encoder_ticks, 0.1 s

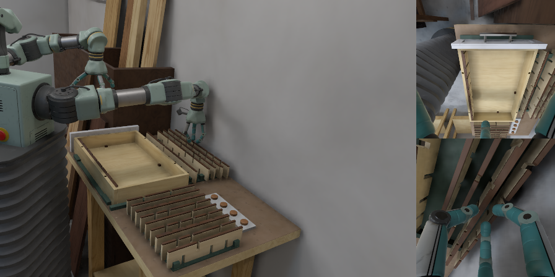R joints 103 56 -121 51 -100 94 -169, 538 -576 89, 0 0 -100, 68 -73 0, 26, tips 0 -21 146, 18 10 147, -18 11 147. L joints 105 -8 -80 70 -124 128 18, 461 -130 266, 0 0 -100, 96 -29 0, 142, tips 0 109 127, 95 -55 129, -95 -55 129. Torso joints 380. Base. Camera -1007 -820 715, 92 11 -37, 15 -98 11
3218,2683,671,2631,912,3119,121,26,0,-21,146,18,10,147,-18,11,147,3247,1956,1143,2847,632,3508,2256,142,0,109,127,95,-55,129,-95,-55,129,380,0,0,2048

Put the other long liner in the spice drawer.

3214,2683,673,2628,914,3115,120,26,0,-21,147,19,10,147,-19,10,147,3247,1955,1143,2847,631,3508,2256,142,0,109,127,96,-55,128,-96,-55,128,380,0,0,2048
